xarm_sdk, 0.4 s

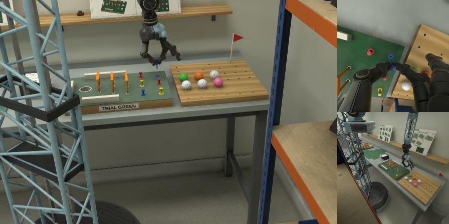R 585 -31 95, 10 -3 -99, 80 -59 10, 3, tips 0 -14 175, 30 94 177, 0 12 178, -30 95 176. Base. Camera -860 -1033 832, 73 48 -50, 53 -85 -3
arm.set_servo_cartesian([584.8, -31.2, 94.7, 174.1, -2.1, 54.0])
arm.set_gripper_position(14)
arm.move_thumb(0.0, -14.4, 175.2)
arm.move_index(30.3, 94.2, 176.5)
arm.move_middle(0.0, 11.5, 177.8)
arm.move_ring(-30.3, 95.2, 175.6)
base.move(0.0, 0.0, 0.0)

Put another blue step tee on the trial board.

arm.set_servo_cartesian([584.7, -32.6, 87.5, 174.1, -2.3, 54.0])
arm.set_gripper_position(0)
arm.move_thumb(0.0, -7.2, 172.2)
arm.move_index(30.3, 94.1, 176.6)
arm.move_middle(0.0, -1.3, 172.7)
arm.move_ring(-30.3, 95.3, 175.5)
base.move(-0.1, 0.0, 0.0)
